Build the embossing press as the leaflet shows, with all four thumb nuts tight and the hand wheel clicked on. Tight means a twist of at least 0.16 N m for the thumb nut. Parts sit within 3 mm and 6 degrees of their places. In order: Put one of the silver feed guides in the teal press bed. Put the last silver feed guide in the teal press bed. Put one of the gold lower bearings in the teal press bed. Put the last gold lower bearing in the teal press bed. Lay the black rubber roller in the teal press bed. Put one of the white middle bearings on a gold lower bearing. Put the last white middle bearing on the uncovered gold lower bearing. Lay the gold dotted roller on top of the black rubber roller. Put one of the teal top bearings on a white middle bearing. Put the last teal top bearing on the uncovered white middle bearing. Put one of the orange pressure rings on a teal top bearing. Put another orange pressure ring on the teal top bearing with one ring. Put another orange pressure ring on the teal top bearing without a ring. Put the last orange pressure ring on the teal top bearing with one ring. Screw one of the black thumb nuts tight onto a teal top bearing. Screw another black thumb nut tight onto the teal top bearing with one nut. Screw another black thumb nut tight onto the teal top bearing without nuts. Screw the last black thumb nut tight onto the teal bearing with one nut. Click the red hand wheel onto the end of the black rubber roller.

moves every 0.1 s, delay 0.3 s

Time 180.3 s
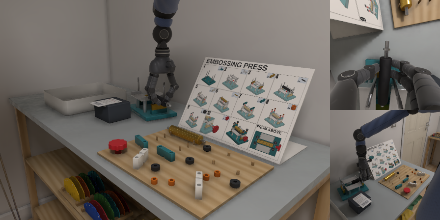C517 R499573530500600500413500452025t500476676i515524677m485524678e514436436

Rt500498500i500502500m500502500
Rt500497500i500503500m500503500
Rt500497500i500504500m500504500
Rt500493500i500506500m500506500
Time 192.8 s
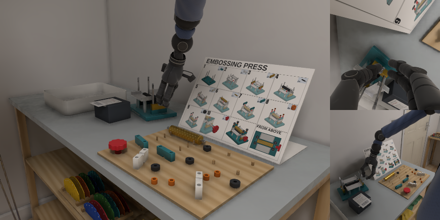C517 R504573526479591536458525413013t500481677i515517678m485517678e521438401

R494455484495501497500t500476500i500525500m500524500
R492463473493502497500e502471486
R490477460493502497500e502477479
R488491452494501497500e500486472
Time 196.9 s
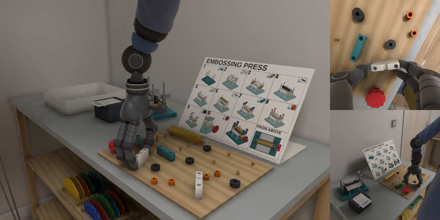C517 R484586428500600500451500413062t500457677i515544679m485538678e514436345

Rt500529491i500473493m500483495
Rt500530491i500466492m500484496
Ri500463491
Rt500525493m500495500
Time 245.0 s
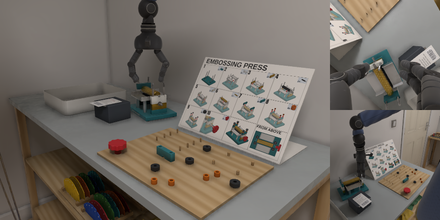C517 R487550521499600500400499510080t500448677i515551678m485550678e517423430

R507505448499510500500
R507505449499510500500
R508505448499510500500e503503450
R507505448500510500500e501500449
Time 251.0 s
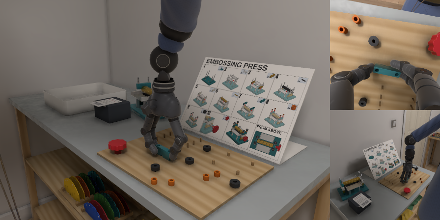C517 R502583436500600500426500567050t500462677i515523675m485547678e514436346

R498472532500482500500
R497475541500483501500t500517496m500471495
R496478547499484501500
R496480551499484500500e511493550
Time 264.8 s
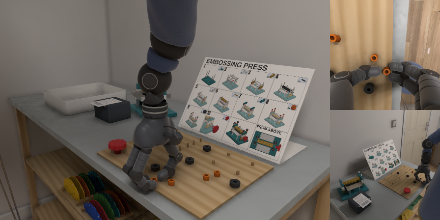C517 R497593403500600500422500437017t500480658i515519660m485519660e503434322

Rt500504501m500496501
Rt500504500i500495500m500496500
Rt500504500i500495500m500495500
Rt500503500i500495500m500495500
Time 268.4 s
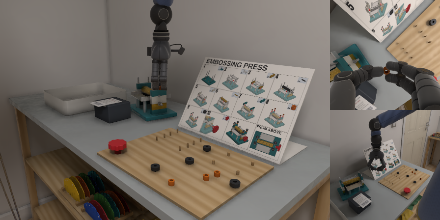C517 R499554511501600500497500400003t500486658i515511660m485511659e521422414

R500494551501490499500
R499502540501489499500
R499510525501489499500
R499508511501493500500
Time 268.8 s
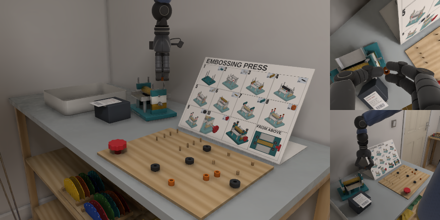C517 R499551534500600501511501401003t500486658i515511660m485511659e515420435

R499501503
hold
hold
hold
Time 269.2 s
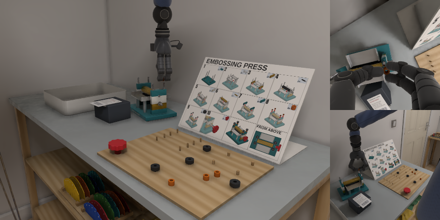C517 R500554539500600501520501402003t500486658i515511660m485511659e513421441

hold
R498499500
R498499499
R498499499i500497499m500499500
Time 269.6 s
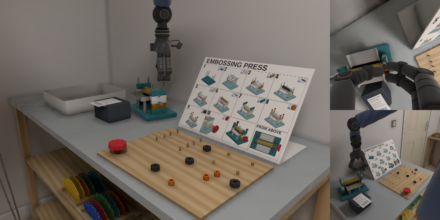C517 R499554539500600502520502402003t500486658i515511660m485511659e513422441

hold
R498499500499500500500
hold
R499499502499500499500
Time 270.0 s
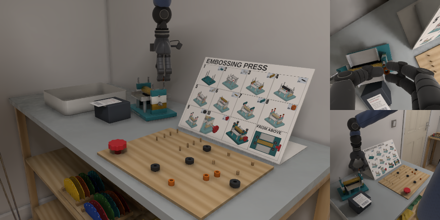C517 R499554539500600502519502402003t500486658i515511660m485511660e513422441

R501500503499500498500
R502500504499500498500
R502501504498500498500
R502501504498500497500
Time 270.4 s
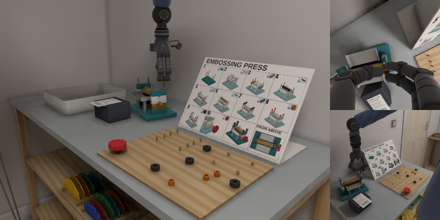C517 R499555539501600500520500402003t500486658i515511660m485511660e512422443

R500502503
R499503501
R499504499
R499504500
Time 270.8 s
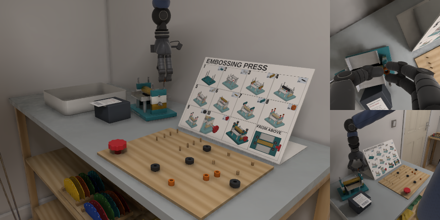C517 R501556541504600498519497402003t500486658i515511660m485511660e511422447

R498504500
R498504500
R498504500
R498504500
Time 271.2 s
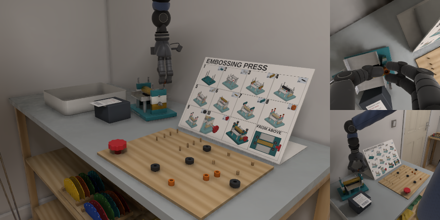C517 R501558541504600498519497402003t500486658i515511660m485511660e510423447

R498505500
R499505500
R499504500
R499503500
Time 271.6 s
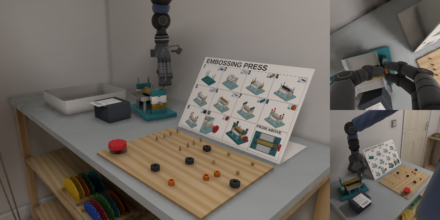C517 R501561541504600498519497402003t500486658i515511660m485511660e510425448

R499504500
R499504500
hold
R499498500
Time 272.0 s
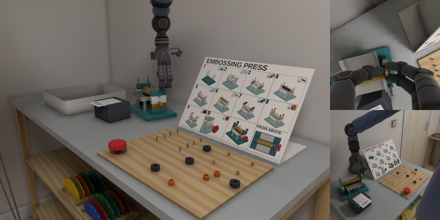C517 R501563541504600498519497402003t500486658i515511660m485511660e510427448

hold
hold
R498499500
hold
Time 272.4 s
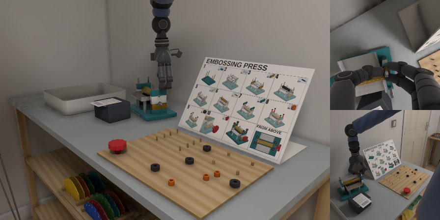C517 R501564541504600498519497402003t500486658i515511660m485511660e510427448

hold
Rt500502500
Rt500501500i500499500
Rt500499500i500501500m500501500
Rt500498500i500502500m500502500
Rt500496500i500504500m500504500
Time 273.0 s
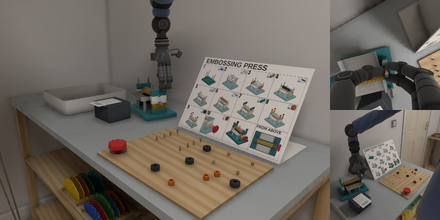C517 R501564541504600498519497402003t500486658i515511660m485511660e510427448

Rt500495500i500505500m500505500
Rt500494500i500507499m500508500
Rt500497500i500505500m500508501
Rm500505501
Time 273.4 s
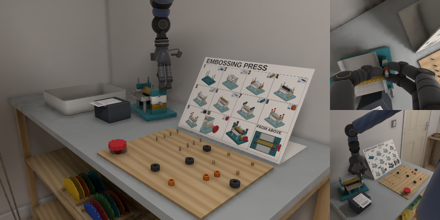C517 R501564541504600498519497402010t500482658i515515660m485514659e510427448

Rt500501500m500502501
R499496500
R500480498
R501464493m500499500
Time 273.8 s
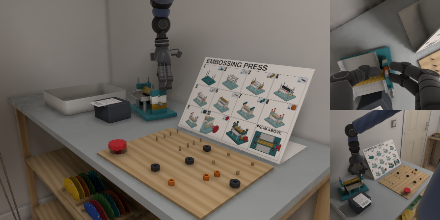C517 R501564541504600498519497402018t500479658i515519660m485520659e510427448

R503465476500500501500
R506476458
R509488448
R510497447
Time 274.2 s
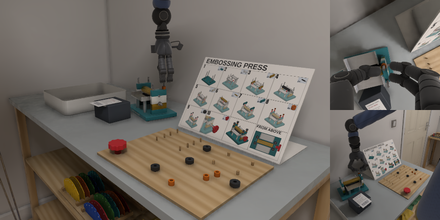C517 R502553536504600498519498402017t500480658i515519660m485520660e513420441

R510502447e511498454
R510504448499500501500e509498452
R509504448500500501500e508500450
R509504447500500501500e506500449
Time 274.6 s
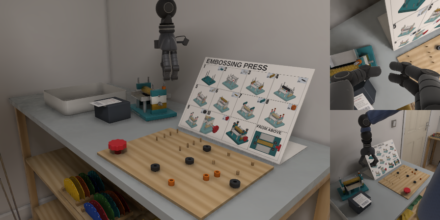C517 R508550510504600499520498402017t500480658i515519660m485519660e520416419

R510503447
R510502448
R509505447500500501500
R509504448
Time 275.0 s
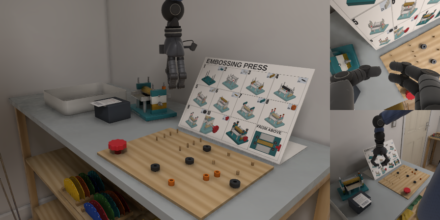C517 R512552489503600499520499402017t500480658i515519660m485519660e523415396

R509504447
R510504448e493500451
R510504448500500501500e491498453
R509504448
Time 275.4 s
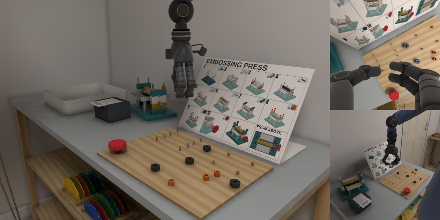C517 R518555462502600500520499402017t500480658i515519660m485519660e522416372

R509504447
R510503448
R510505448
R509507448500500501500
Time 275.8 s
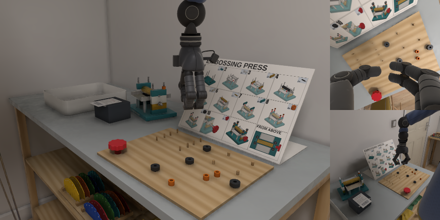C517 R522557442501600500520500402017t500480658i515519660m485519660e517415349

R509511449
R509517453
R506525467e489516479
R503531480
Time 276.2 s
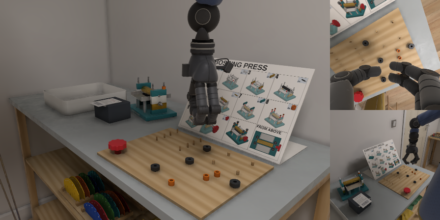C517 R527561418500600500520500402017t500480658i515519660m485519660e509417329

R502533488
R500536495500501500500
R498533499
R498517500
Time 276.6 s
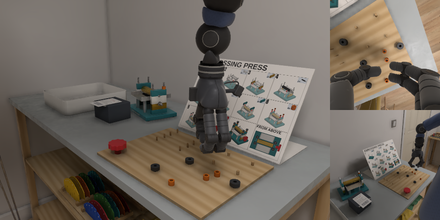C517 R530575407500600500520500402017t500480658i515519660m485519660e506423324

hold
hold
hold
hold
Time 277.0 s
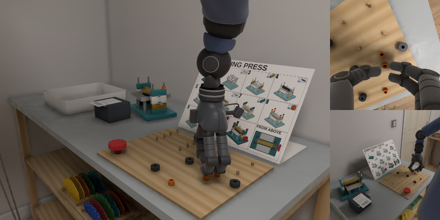C517 R530585407500600500519500402017t500480658i515519660m485519660e507427327

hold
R499498501
R499498501
hold
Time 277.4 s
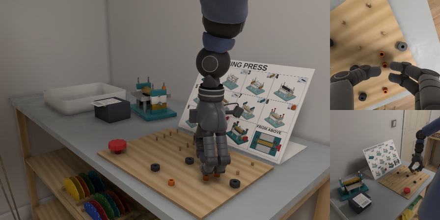C517 R530584407500600500519500402017t500480658i515519660m485519660e507427327

hold
R498505500
R497512500
R498515501500499500500
R499514501
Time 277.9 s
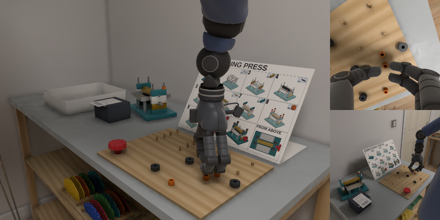C517 R530585407500600500519500402017t500480658i515519660m485519660e507428328

R498510500
R498507499
hold
hold
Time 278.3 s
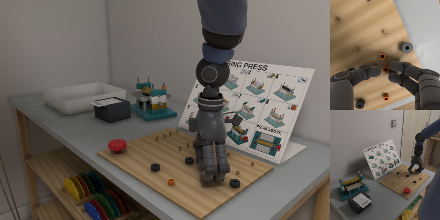C517 R529592407499600500520500402017t500480658i515519660m485519660e508431331

hold
Rt500504500i500496500m500496500
Ri500495500m500495500
Rt500504500
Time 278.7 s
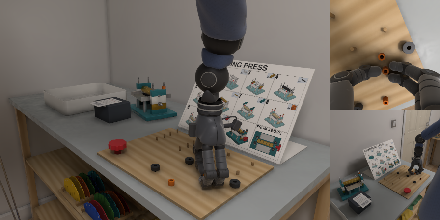C517 R529593407500600500520500402017t500480658i515519660m485519660e508432331

Rt500503500i500495500m500495500
Rt500503500i500496500m500495500
Rt500503500i500496500m500495500
Rt500498500i500500501m500495500
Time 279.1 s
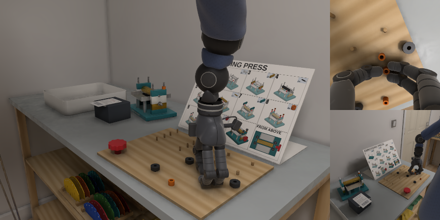C517 R529593407500600500520500402006t500485658i515513660m485513660e508432331

Rt500499500m500501500
Rt500502499i500499499m500500499
Rt500504498i500498499m500500499
hold
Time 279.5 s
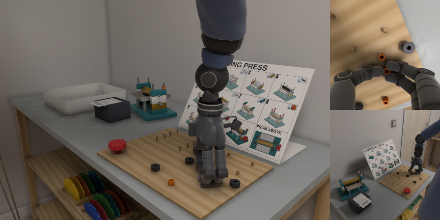C517 R529593407500600500520500402005t500484658i515512660m485510660e508432331

Rt500502499m500498499
R499492501e500496500
R499483501e499493497
R497474504i500497499e499488495
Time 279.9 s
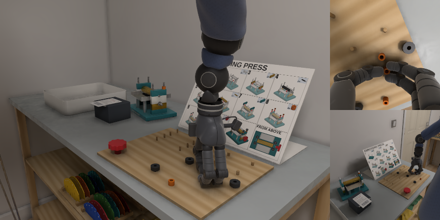C517 R529593407500600500520500402003t500486658i515512660m485510660e508432331

R495469510
R492466523
R488468535
R486473543
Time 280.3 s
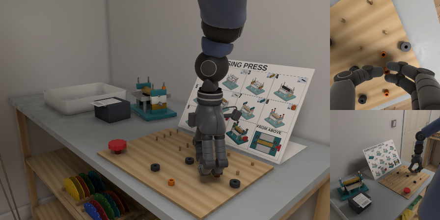C517 R529583409500600500520500402002t500486658i515512660m485510659e508426329

R484480546
R483484549500500500500e515499538
R483487549e515498541
R483488548
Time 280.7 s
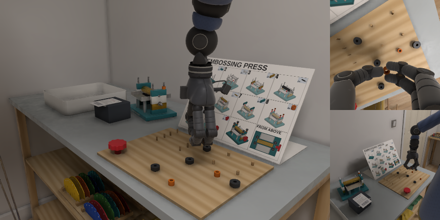C517 R522571429500600500520500402002t500486658i515512660m485510659e512424338

R482488548
R482487548
R483487549
R483488549e508500545
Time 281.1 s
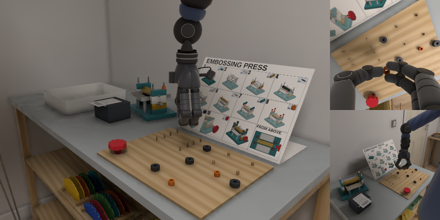C517 R515566451500600500520500402002t500486658i515512660m485510659e518424356

R483488549e507498545
R483488548e505498544
R483488548
R483488548
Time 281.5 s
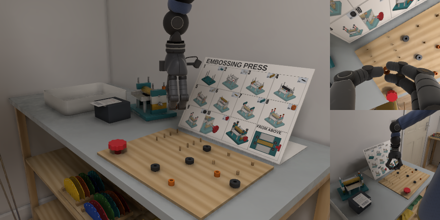C517 R509562470500600500520500402002t500486658i515512660m485510659e522424377

R483488548
R483488548
R483488549
R483488549e494499547
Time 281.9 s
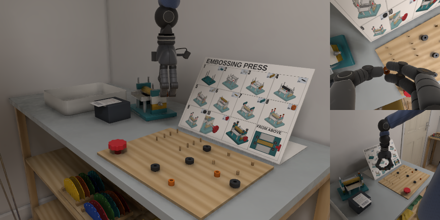C517 R502557492500600500520500402002t500486658i515512660m485510659e522423397

R482489548e492498548
R482490549501500499500e491499546
R483493547t500502500m500500501
R486501540t500501500
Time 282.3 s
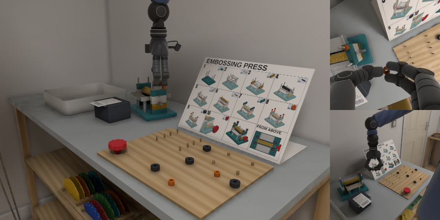C517 R493552516500600500520500402002t500486658i515512660m485510659e520422419

R490508530
R494509515t500502500m500499500
R497502504
hold
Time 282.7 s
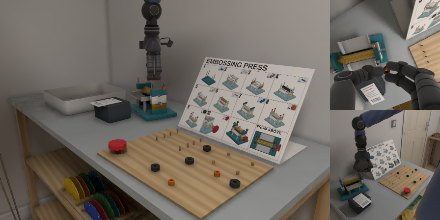C517 R488554532500600500520500402003t500486658i515512660m485510660e515425436

Rm500499499
hold
hold
R498500500
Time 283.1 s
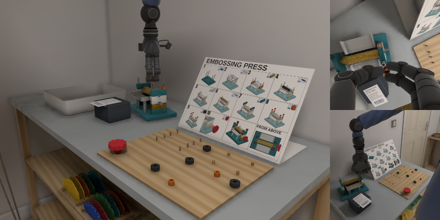C517 R488554532500600501520501402002t500486659i515512660m485510660e515425437

hold
hold
hold
R499499501
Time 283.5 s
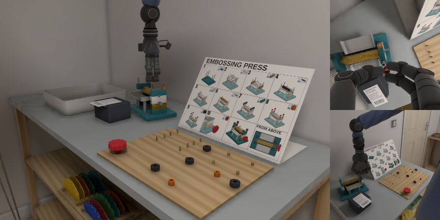C517 R488554532500600501520501402002t500486659i515512660m485510660e515426437

R500500503500500499500
R501501505
R501501505500500499500
R501501504
R500501503501500499500
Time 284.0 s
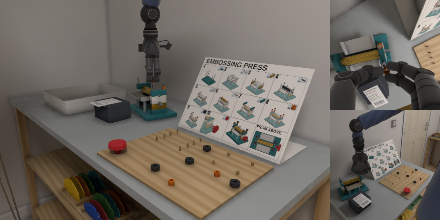C517 R489555533501600501520501402002t500486659i515512660m485510660e514426438

R499503502
R499504500
R499504500
R499504500
